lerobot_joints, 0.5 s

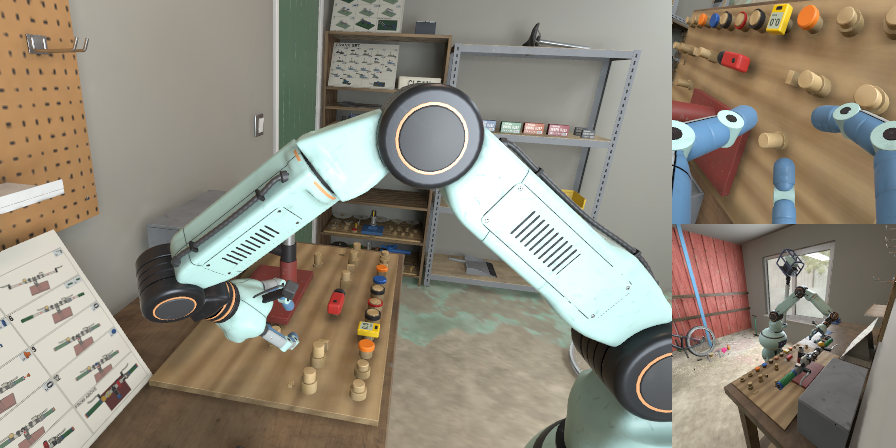R joints -7 36 86 -42 86 -46, 456 -110 1002, -35 -71 -62, 15 60 -78, 46, tips 0 -31 147, 27 16 146, -27 16 146. Torso joints 267. Base. Camera 272 495 1410, 15 -93 -34, -98 -18 5
{"j1.pos": -7.0, "j2.pos": 35.8, "j3.pos": 86.5, "j4.pos": -42.4, "j5.pos": 86.1, "j6.pos": -46.5, "grip.pos": 33, "thumb_x.pos": 0.0, "thumb_y.pos": -31.0, "thumb_z.pos": 146.7, "index_x.pos": 26.8, "index_y.pos": 15.9, "index_z.pos": 146.1, "middle_x.pos": -27.0, "middle_y.pos": 15.7, "middle_z.pos": 146.2, "t1.pos": 266.6, "forward.pos": 0.0, "left.pos": 0.0, "turn_left.pos": 0.0}

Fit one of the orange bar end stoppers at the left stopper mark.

{"j1.pos": 18.5, "j2.pos": 17.0, "j3.pos": 109.5, "j4.pos": -11.7, "j5.pos": 56.5, "j6.pos": -77.2, "grip.pos": 33, "thumb_x.pos": 0.0, "thumb_y.pos": -31.0, "thumb_z.pos": 146.8, "index_x.pos": 26.8, "index_y.pos": 16.0, "index_z.pos": 146.1, "middle_x.pos": -27.0, "middle_y.pos": 15.7, "middle_z.pos": 146.1, "t1.pos": 266.5, "forward.pos": 0.0, "left.pos": -0.1, "turn_left.pos": 0.0}
